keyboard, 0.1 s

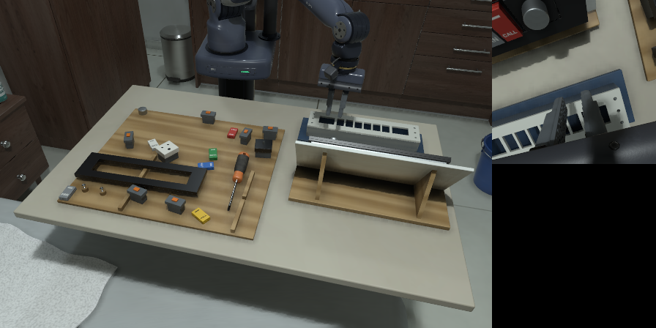R 245 588 922, -4 99 -9, -96 -1 29, 21. Base. Camera 715, 0 64 76, 100 0 0

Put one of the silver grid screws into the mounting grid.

> a25 s7 k1
